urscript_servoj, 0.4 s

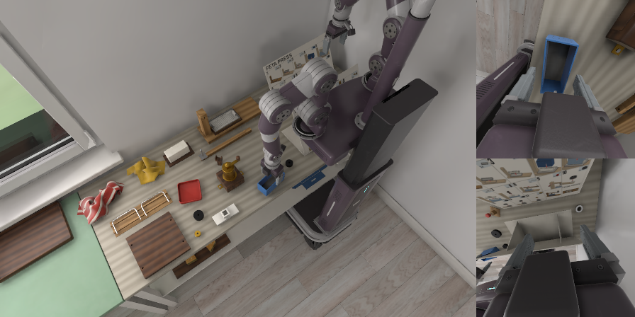R joints 6 3 20 120 0 38 -6, 351 -219 350, 0 0 -100, 0 -100 0, 94. L joints 84 1 94 92 -1 -7 18, 78 350 88, 0 0 -100, 98 18 0, 78. Torso joints 831. Base. Camera -407 756 1345, 45 -23 -86, -56 -82 -7
servoj([0.1034, 0.0448, 0.3418, 2.0960, 0.0002, 0.6601, -0.1038]) # right
rq_move(0) # right
servoj([1.4643, 0.0232, 1.6340, 1.6008, -0.0230, -0.1186, 0.3075]) # left
rq_move(45) # left
set_torso([0.831])
set_base([0.000, 0.000, 0.0000])

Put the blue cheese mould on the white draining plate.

servoj([0.1051, 0.0431, 0.3269, 2.0997, 0.0009, 0.6728, -0.1059]) # right
servoj([1.4439, 0.2656, 1.5327, 1.5704, 0.0282, -0.2274, 0.2780]) # left
set_torso([0.827])
